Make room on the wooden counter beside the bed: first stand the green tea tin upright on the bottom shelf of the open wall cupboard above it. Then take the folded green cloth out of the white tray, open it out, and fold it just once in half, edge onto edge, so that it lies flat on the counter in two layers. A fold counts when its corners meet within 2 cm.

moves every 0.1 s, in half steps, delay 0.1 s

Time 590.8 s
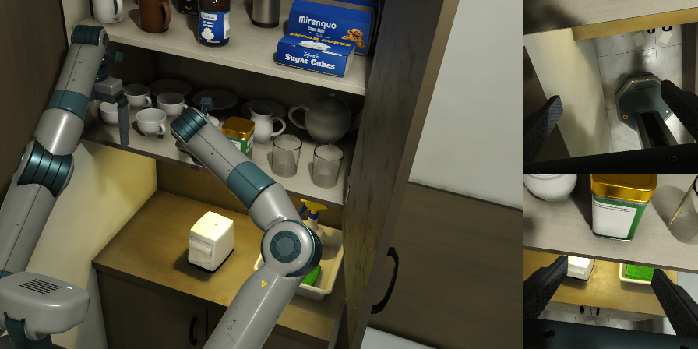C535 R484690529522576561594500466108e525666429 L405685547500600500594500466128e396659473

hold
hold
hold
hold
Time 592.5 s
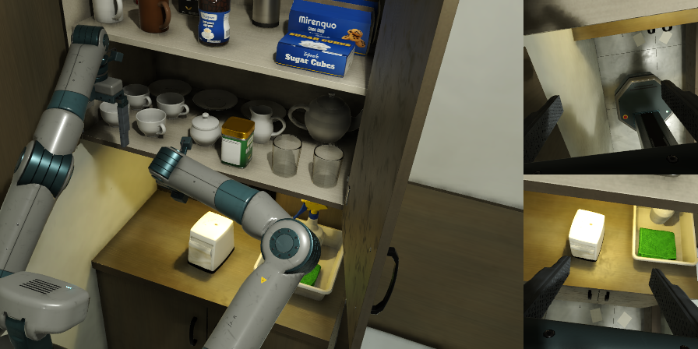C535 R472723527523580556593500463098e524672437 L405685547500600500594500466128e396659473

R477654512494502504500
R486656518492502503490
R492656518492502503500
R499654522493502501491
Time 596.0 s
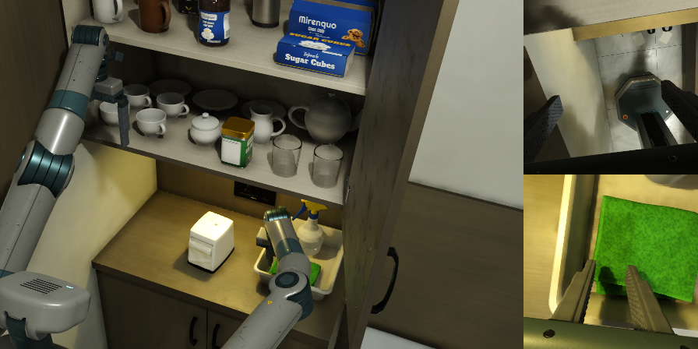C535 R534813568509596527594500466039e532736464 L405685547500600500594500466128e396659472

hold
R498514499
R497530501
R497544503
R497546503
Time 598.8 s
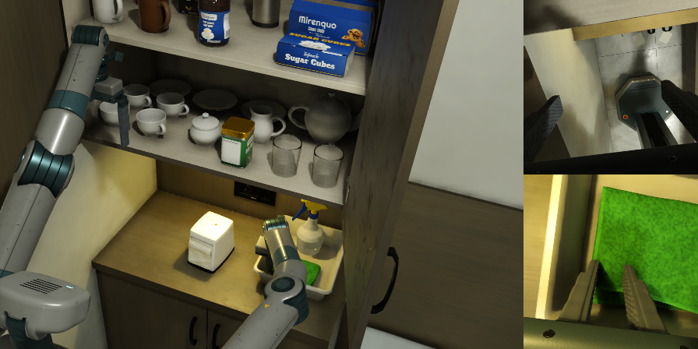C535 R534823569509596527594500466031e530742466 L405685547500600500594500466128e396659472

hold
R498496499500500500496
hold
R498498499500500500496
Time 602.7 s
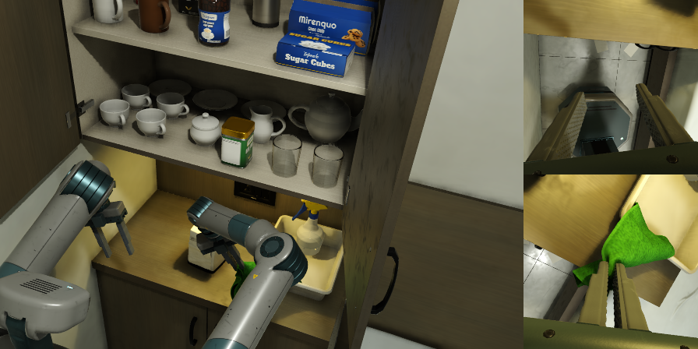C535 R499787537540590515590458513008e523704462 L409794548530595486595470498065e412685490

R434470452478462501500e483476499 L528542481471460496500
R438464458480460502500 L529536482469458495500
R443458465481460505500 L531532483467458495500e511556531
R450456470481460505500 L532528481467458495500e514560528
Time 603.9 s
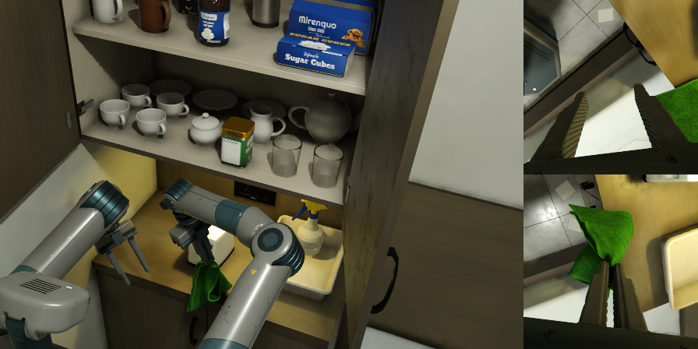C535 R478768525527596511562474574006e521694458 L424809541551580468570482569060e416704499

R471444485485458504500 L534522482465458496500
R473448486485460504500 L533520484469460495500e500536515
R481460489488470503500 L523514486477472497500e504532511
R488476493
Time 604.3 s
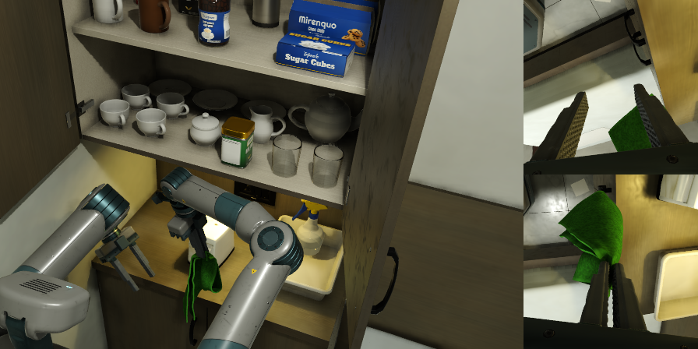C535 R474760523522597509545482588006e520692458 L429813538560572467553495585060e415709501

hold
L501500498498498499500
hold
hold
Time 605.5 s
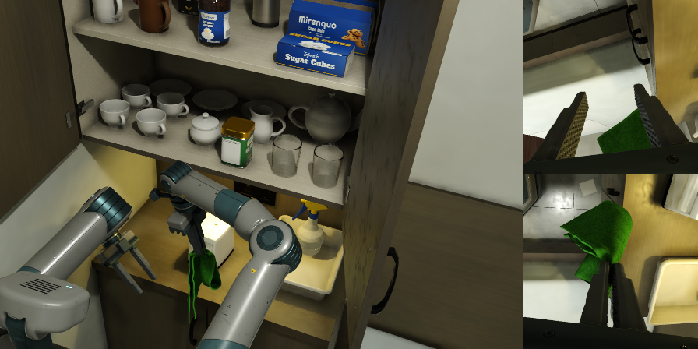C535 R474758523521597507540484590006e519692458 L430813537562571467549498587060e416710501

L499498497
hold
hold
hold
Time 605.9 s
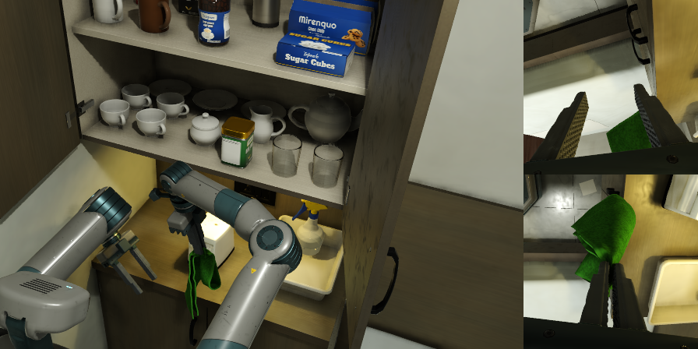C535 R473758523521597507540484590006e519692458 L430813537562571467549498587060e416710501

hold
hold
hold
hold
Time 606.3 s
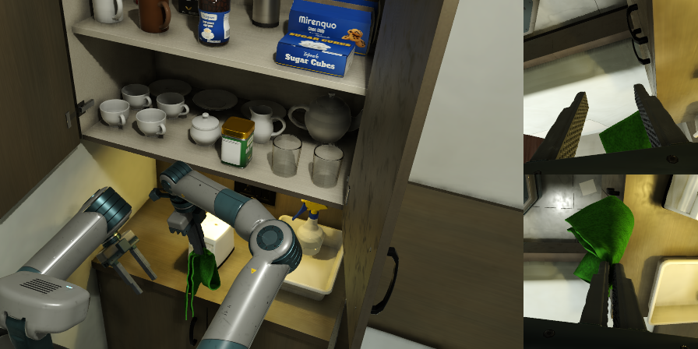C535 R473758523521597507540484590006e519692458 L430813537562571467549498587060e416710501

hold
hold
hold
hold
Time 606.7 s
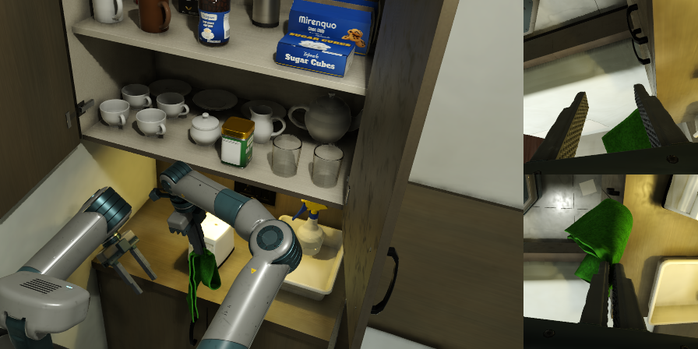C535 R473758523521597507540484590006e519692458 L430813537562571467549498587060e416710501

hold
hold
hold
hold
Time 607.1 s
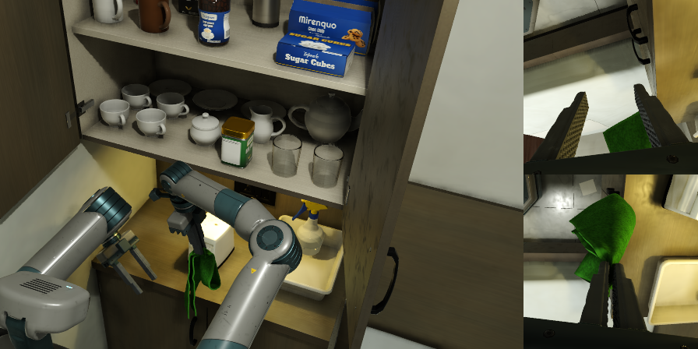C535 R473758523521597507540484590006e519692458 L430813537562571467549498587060e416710501

hold
hold
hold
hold
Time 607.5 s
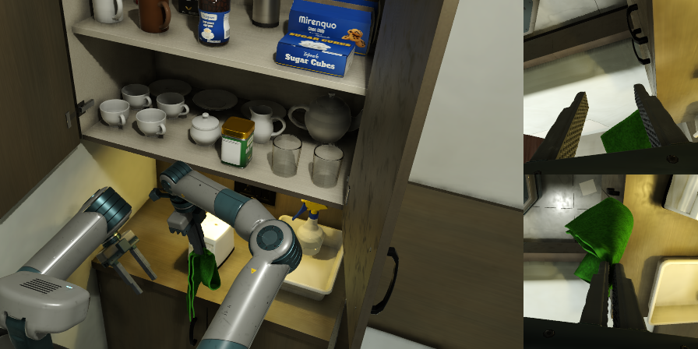C535 R473758523521597507540484590006e519692458 L430813537562571467549498587060e416710501

hold
hold
hold
hold
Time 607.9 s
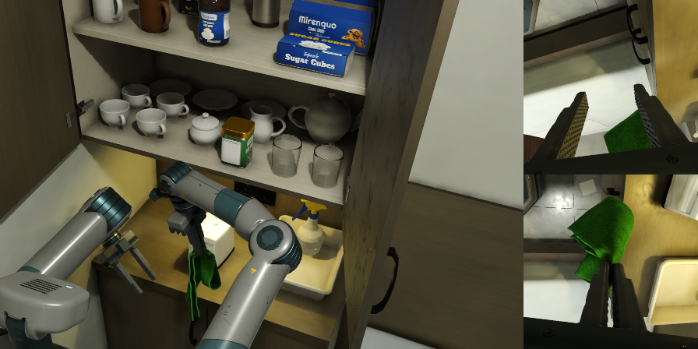C535 R473758523521597507540484590006e519692458 L430813537562571467549498587060e416710501

hold
hold
hold
hold
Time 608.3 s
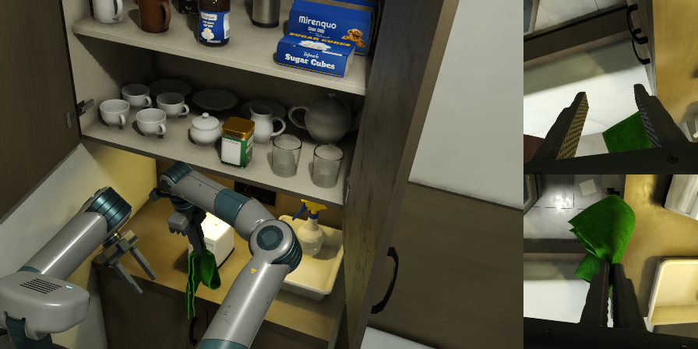C535 R473758523521597507540484590006e519692458 L430813537562571467549498587060e416710501

hold
hold
hold
hold
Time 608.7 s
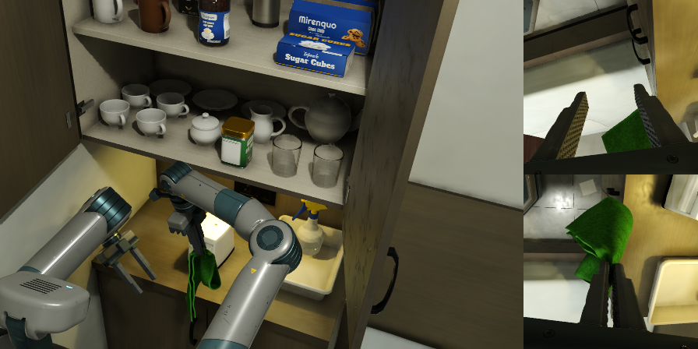C535 R473758523521597507540484590006e519692458 L430813537562571467549498587060e416710501

hold
hold
hold
hold
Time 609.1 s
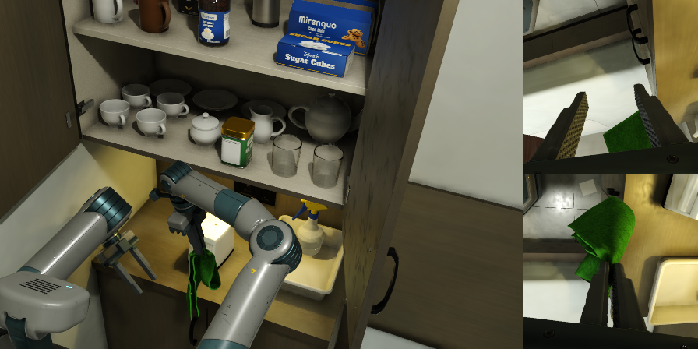C535 R473758523521597507540484590006e519692458 L430813537562571467549498587060e416710501

hold
hold
hold
hold
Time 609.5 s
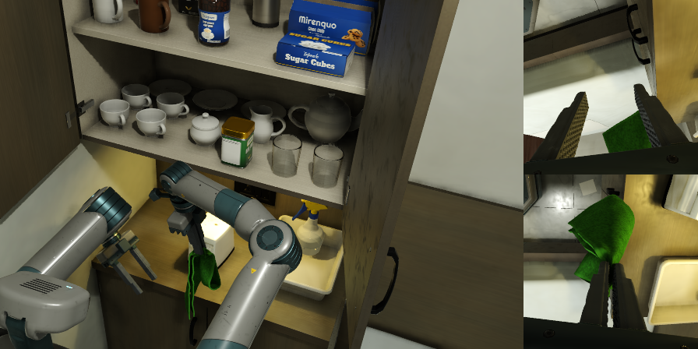C535 R473758523521597507540484590006e519692458 L430813537562571467549498587060e416710501

hold
hold
hold
hold
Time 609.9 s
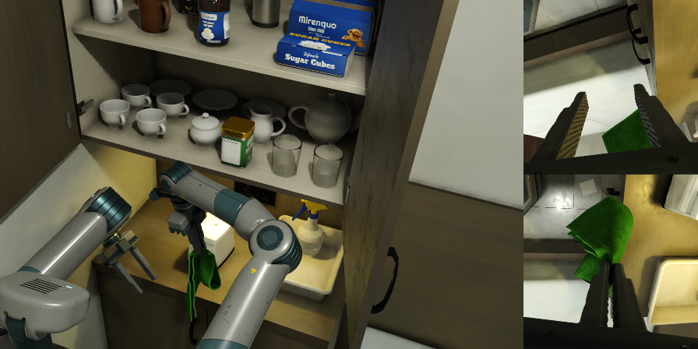C535 R473758523521597507540484590006e519692458 L430813537562571467549498587060e416710501

hold
hold
hold
hold
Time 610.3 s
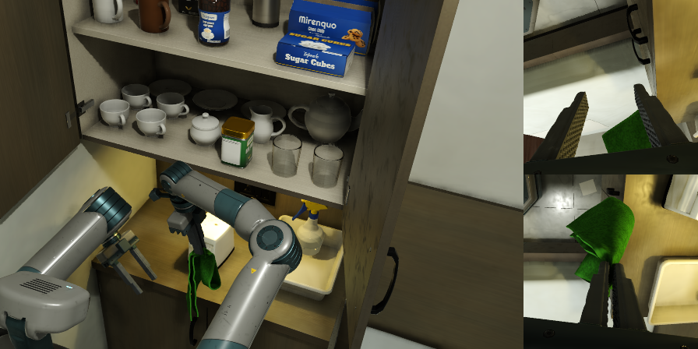C535 R473758523521597507540484590006e519692458 L430813537562571467549498587060e416710501

hold
hold
hold
hold
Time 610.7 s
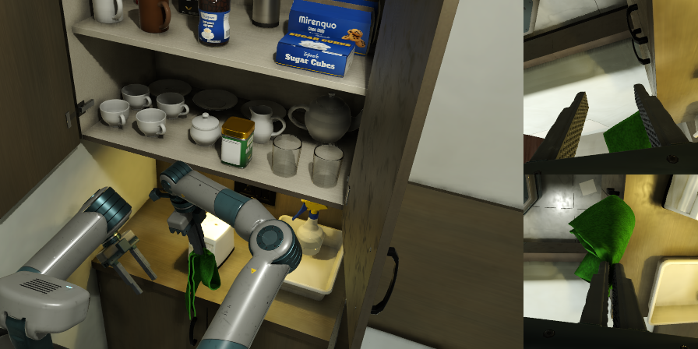C535 R473758523521597507540484590006e519692458 L430813537562571467549498587060e416710501

R499498497500502500500
R497500492500516500500
R494502484500532500500
R491502476500544500500
R488504473500550500500
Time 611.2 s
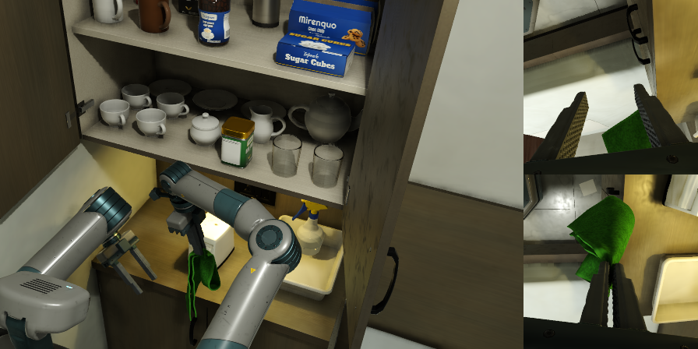C535 R473759522522597505548485586006e518692458 L430813537562571467549498587060e416710501

R487504470500554500500
R487504470500556500500e481490505
R487504470500556500500
R487502470500556500500
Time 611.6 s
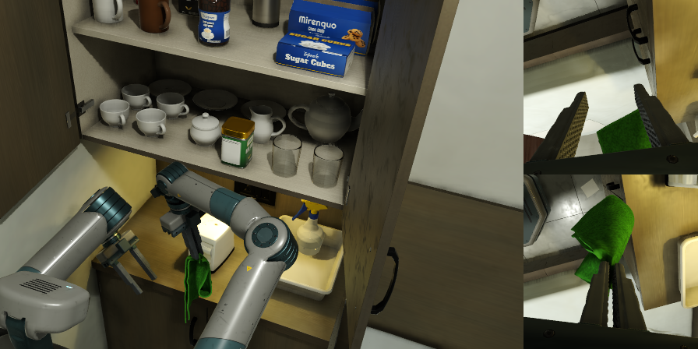C535 R471759518522597499570484569006e516690458 L430813537562571467549498587060e416710501

R484504471500556500500
R484504471500556500500
R483504473500556500500
R484504476500556500500
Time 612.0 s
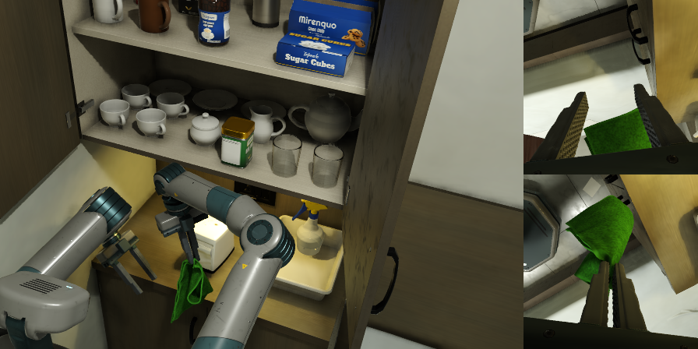C535 R469760514521597493587484546006e514688458 L430813537562571467549498587060e416710501

R486502477500556500500
R485502478500556500500
R486502481500556500500
R486502481500556500500
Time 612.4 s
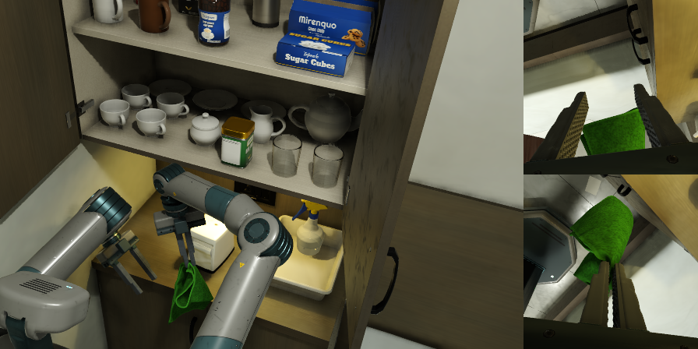C535 R467761511519597488596484522006e513688458 L430813537562571467549498587060e416710501

R487502484500556500500e491494501 L504500495497500497500
R487502486500556500500 L510504491493500491500
R486502487500556500500 L515506491491502485500
R485500489500556500505 L517508490490502483500e485542524
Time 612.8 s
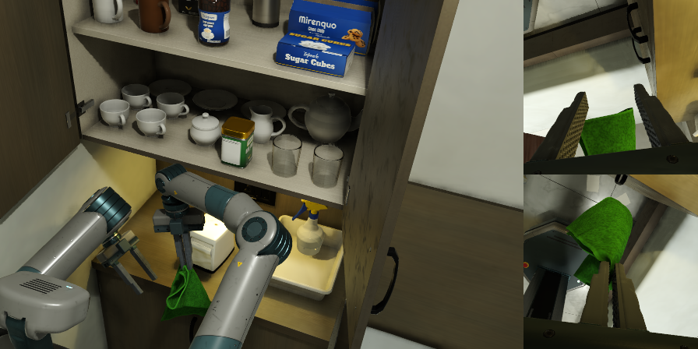C535 R465762509514597483599484493006e512686458 L431813537563569466549498587060e415710502

R486500492500556500500 L518508493488504482500e490550522
R486500492500556500500 L521508492488504482500e493554521
R487500494500556500500 L519508491487504484500
R487500494500556500500 L519508491488502482500
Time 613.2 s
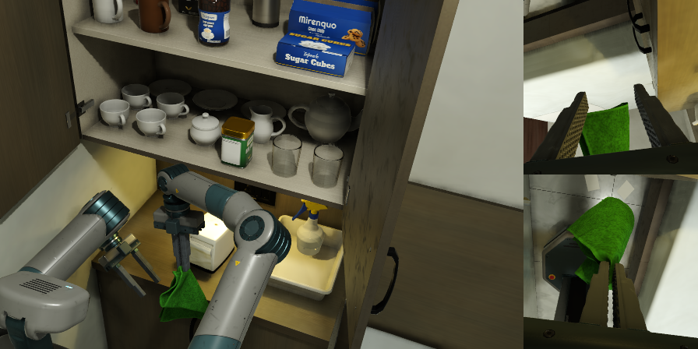C535 R463762508508597479591484461006e512685457 L434815536569560460551499586060e413718506

R485498495500556500500 L517508490488502482500
R486498498500556500500 L519508491488502482500
R486498498500556500500 L517508490488502482500
R485498500500556500500 L519508491490502483500e486548518
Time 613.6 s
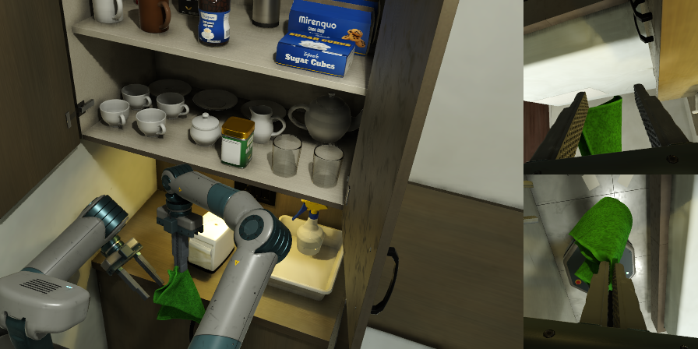C535 R461762507501597477576484437006e512684456 L437817535574551456552500586060e410723509

R485498500500556500500 L518508488490502483500e488552517
R485500500500556500500 L517506490490504483500e492556514
R487500501500556500500 L518508488487504484500e490556513
R487500501500554500500 L517506490489504484500e493554510
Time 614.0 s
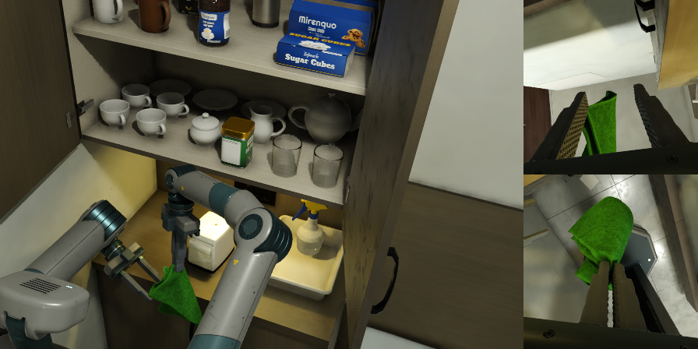C535 R458762508495597478554484417006e512682455 L440818534577542452553500585060e409730511

R491498501500540500500 L514506493492502488500
hold
hold
hold
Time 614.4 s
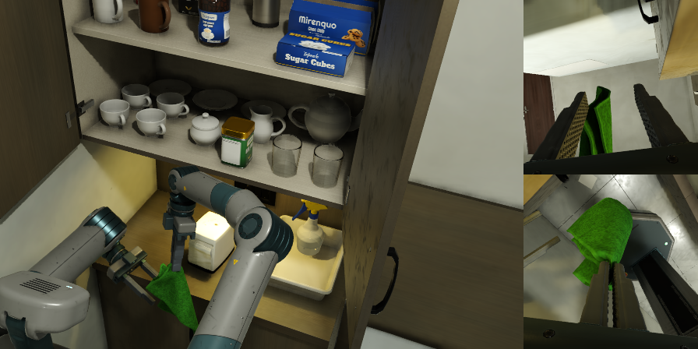C535 R457762508490597479536484408006e512681454 L442819533579535449554500584060e409734511

hold
hold
hold
hold
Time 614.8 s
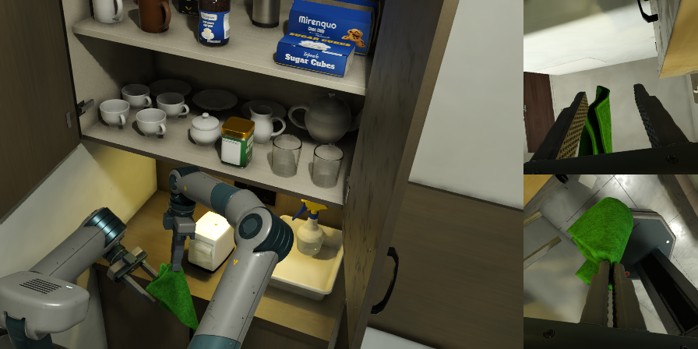C535 R457762508490597479536484408006e512681454 L442819533579534449554500584060e409734511

hold
hold
hold
hold
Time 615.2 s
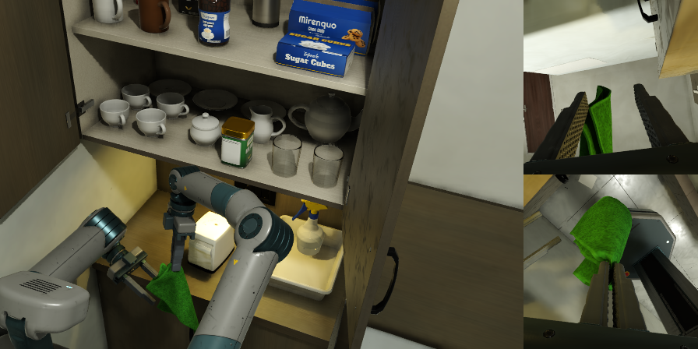C535 R457762508490597479536484408006e512681454 L442819533579534449554500584060e409734511

hold
hold
hold
hold
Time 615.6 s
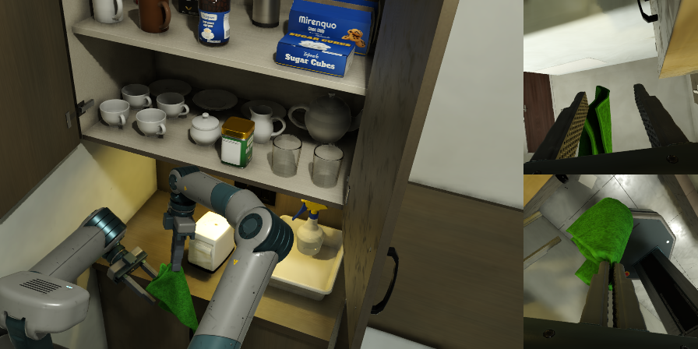C535 R457762508490597479536484408006e512681454 L442819533579534449554500584060e409734511

L506490487498500499488
L510480478497500497477
L515472471
L515468470496500494489e521490487
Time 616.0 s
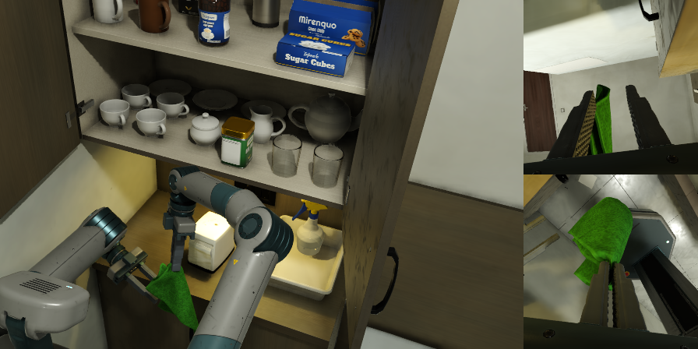C535 R457762508490597479536484408006e512681454 L443818531579533449554500584037e410733510

L515468470496500494500
L515472470496500494500
L512478477
L506486485
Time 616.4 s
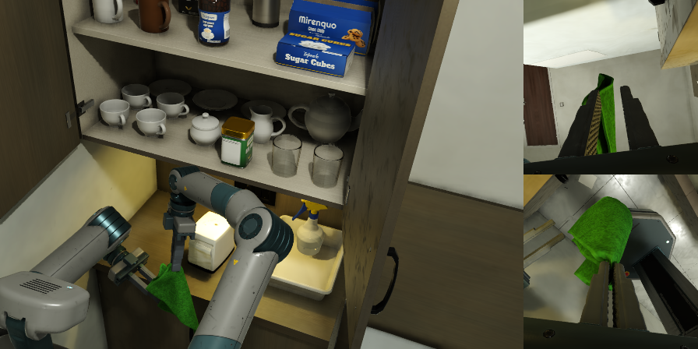C535 R457762508490597479536484408006e512681454 L445814527580530448554500584026e414730508

hold
hold
hold
hold
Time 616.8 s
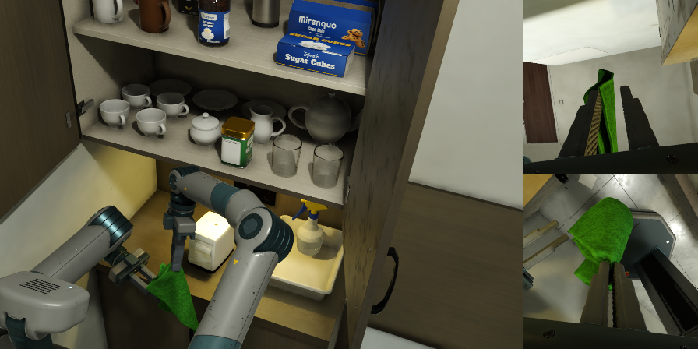C535 R457762508490597479536484408006e512681454 L446813526580529448554500584026e414730508

hold
L501500492
L501500487
L510502482
L517504481
L526506481
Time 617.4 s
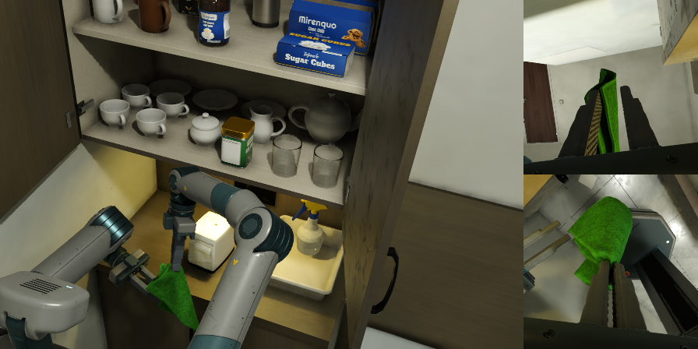C535 R457762508490597479536484408006e512681454 L446813525580529448554500584026e416729507

L528508480e523516488
L529508482e527514483
L528508481
L521504487
